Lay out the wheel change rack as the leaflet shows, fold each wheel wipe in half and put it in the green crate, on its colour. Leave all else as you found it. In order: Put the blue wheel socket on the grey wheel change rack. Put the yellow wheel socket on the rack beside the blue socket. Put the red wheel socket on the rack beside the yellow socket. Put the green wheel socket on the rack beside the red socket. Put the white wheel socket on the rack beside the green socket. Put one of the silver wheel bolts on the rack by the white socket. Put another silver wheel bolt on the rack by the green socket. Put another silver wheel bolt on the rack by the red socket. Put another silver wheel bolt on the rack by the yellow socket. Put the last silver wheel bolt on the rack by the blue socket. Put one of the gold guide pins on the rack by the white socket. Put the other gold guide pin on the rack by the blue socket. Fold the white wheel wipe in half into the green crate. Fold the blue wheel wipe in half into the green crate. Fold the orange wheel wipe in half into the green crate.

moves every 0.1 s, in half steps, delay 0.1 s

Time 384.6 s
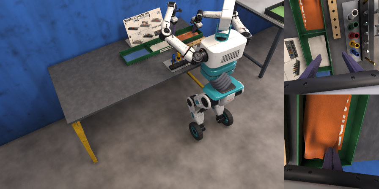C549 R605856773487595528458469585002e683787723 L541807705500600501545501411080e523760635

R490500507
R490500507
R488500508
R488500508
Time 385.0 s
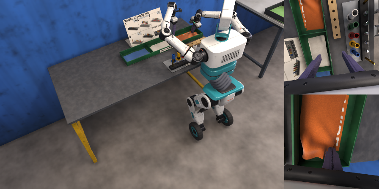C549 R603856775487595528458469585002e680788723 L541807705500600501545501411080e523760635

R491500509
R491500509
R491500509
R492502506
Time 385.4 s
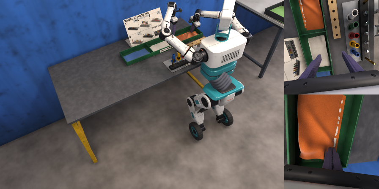C549 R601856777487595528458469585002e677788722 L541807705500600501545501411080e523760635

R496502504
R496500502
hold
hold
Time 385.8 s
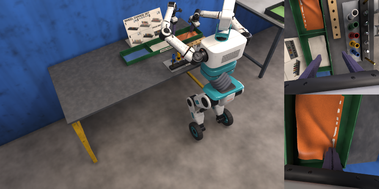C549 R600856777487595528458469585002e675788722 L541807705500600501545501411080e523760635

hold
R500494500
R502484499
R502474499
R503466496498498501500
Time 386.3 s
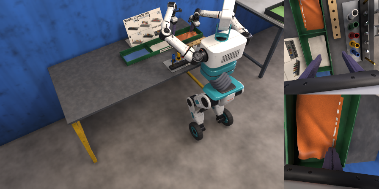C549 R600854777487595528458469585002e675787722 L541807705500600501545501411080e523760635

R506460486
R509456478497500499500
R511452470495500498500
R513454464494500496500
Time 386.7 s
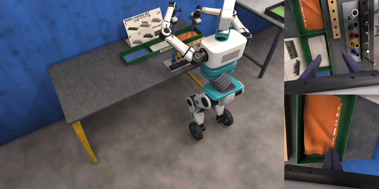C549 R602845773486596526457470585002e678783722 L541807705500600501545501411080e523760635

R513458464494500496500
R510466466494500496500
R505476475
R503482485497500499500
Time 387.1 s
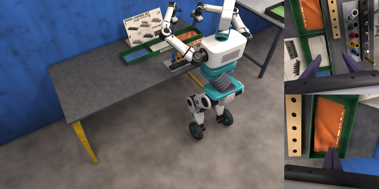C549 R604836766488597523456475586002e681778722 L541807705500600501545501411080e523760635

hold
R501498497
hold
hold
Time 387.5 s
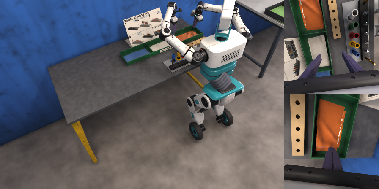C549 R604834764489597522456476587002e681777721 L541807705500600501545501411080e523760635

R500508509
R502518517502500499500
R501528524503500501500
R500534531505500502500
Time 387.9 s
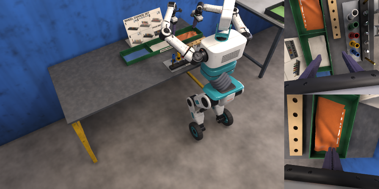C549 R605837767489597522456475586002e681778722 L541807705500600501545501411080e523760635

R500538536505500502500
R502540535505500502500
R503542532505500502500
R504542529504500503500
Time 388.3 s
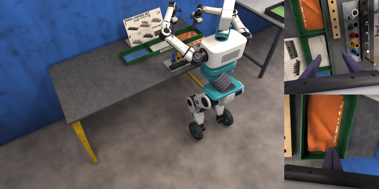C549 R605845774488596526457471585002e680782722 L541807705500600501545501411080e523760635

R501536520
R500530513503500501500
R499524507
R502520504
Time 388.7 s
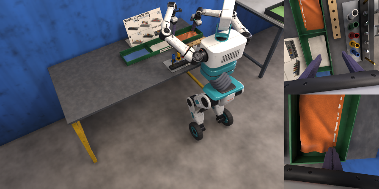C549 R605853779487595527457470585002e680787723 L541807705500600501545501411080e523760635

R501514502
R501510502
R501506502
hold
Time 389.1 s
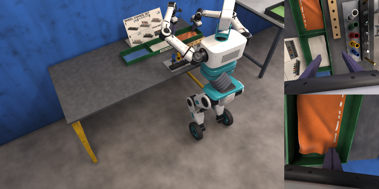C549 R605856779487595528457469585002e680788723 L541807705500600501545501411080e523760635

hold
R500502500
hold
R501504502
R499504503
R496504506
R496504509
R494502510
R495502512
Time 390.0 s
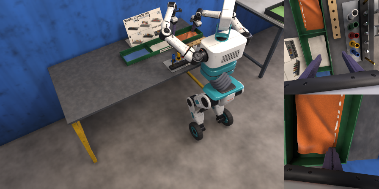C549 R605856780487595528457469585002e678789723 L541807705500600501545501411080e523760635

R496502509
R496502506
hold
R499502503
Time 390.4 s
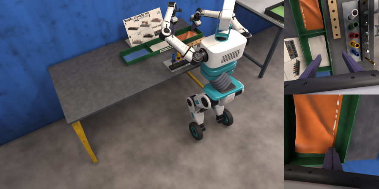C549 R604856782487595527457470585002e676789722 L541807705500600501545501411080e523760635

R499502503
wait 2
R498494501
R498484501
R497474499
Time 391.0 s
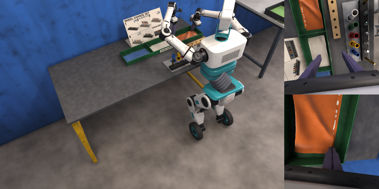C549 R604856782487595528457469585002e676789722 L541807705500600501545501411080e523760635

R493468495
R474470484
R452476473
R440488461500500500500
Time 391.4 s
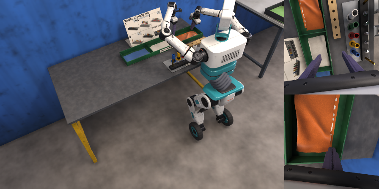C549 R601850780486595528457469585002e674786722 L541807705500600501545501411080e523760635

R435498457
R434502457
R433504460
R434504457
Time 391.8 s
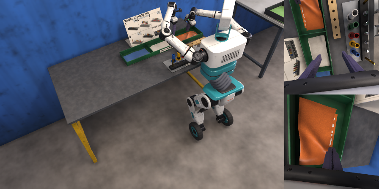C549 R587848771486595528457469585002e663785719 L541807705500600500545501411080e523760635

R435502457
R443506462
R450514467
R468522481
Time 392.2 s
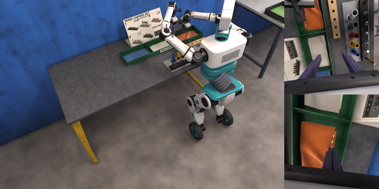C549 R573849762487595528457469585002e651786713 L541807705500600501545501411080e523760635

R485526492
R495524498
R498518501
R498514501
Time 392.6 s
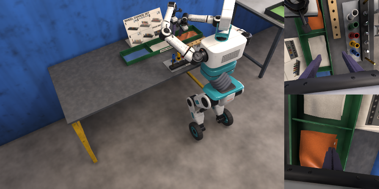C549 R568854759487595528457469585002e646789711 L541807705500600501545501411080e523760635

R500508500
R500504500
hold
hold
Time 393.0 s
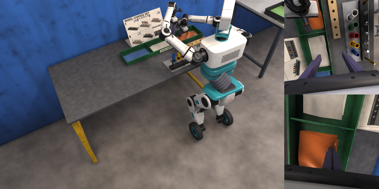C549 R568856759486595528457469585002e646790711 L541807705500600501545501411080e523760635

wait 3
R497504499
R495504498
R492504497
R489504496
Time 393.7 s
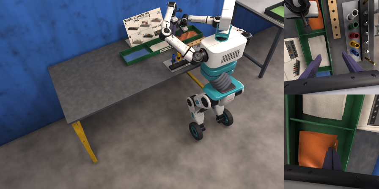C549 R568856759487595528457469585002e646790710 L541807705500600501545501411080e523760635

R488502495
R488504495
R488504495
R488504495
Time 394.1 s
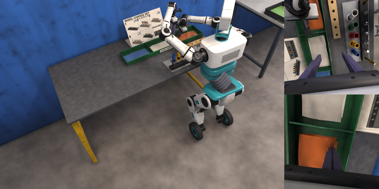C549 R566856759487595528457469585002e643790709 L541807705500600501545501411080e523760635

R491504496
R494504496
hold
hold
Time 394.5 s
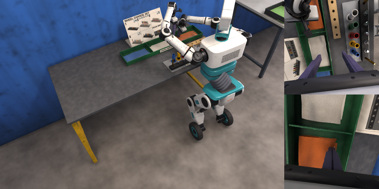C549 R565856758487595528457469585002e642790707 L541807705500600501545501411080e523760635

R496504497
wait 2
R498498496 L497500495
R499490498 L493498486
R499476498 L487492475
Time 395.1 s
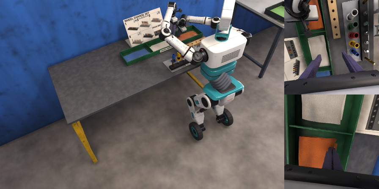C549 R564856758486595528457469585002e642790707 L541807704500600500545501411080e523760635

R502464499499500503505 L483488466e484490468
R505456497 L479488459e483488462
R510452497498500501509 L477486455e483488457
R516448492496500497500 L475488455e483492457
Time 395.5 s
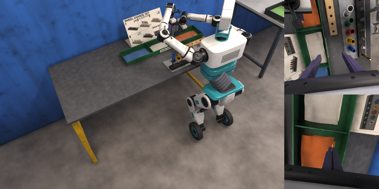C549 R565848758485595527457469585002e643786708 L537804696500600501545501411080e519759628

R529444487496500497519 L476490456e484492459
R545446482494500496500 L477490455e485494458
R559448479491500496511 L481488454e487494457
R562450475488500495500 L480490456e489496461
